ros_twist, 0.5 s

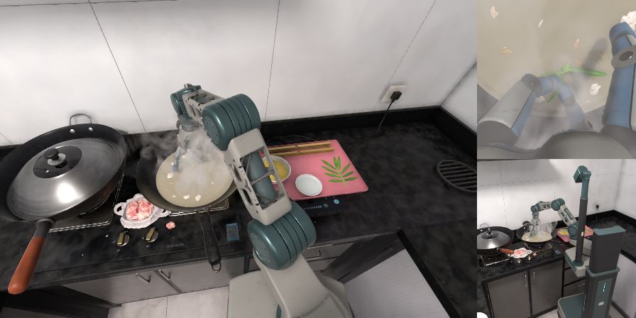R 584 350 118, 0 0 -100, 78 62 0, 0, tips 0 -4 158, 97 0 156, 0 13 160, -97 0 156. Base. Head 2 49. Camera 18 166 757, 66 2 -75, 3 -100 0

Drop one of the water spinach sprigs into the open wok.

twist: {linear: {x: 0.000, y: 0.000, z: 0.000}, angular: {x: 0.00, y: 0.00, z: 0.00}}
gripper: {position: 0.140}
thumb: {thumb_x: 0.000, thumb_y: -0.210, thumb_z: 0.034}
index: {index_x: -0.006, index_y: 0.000, index_z: 0.002}
middle: {middle_x: 0.000, middle_y: 0.214, middle_z: 0.049}
ring: {ring_x: 0.007, ring_y: 0.000, ring_z: 0.002}
cmd_vel: {linear: {x: 0.000, y: 0.000}, angular: {z: 0.000}}
head: {pan: 0.00, tilt: 0.00}
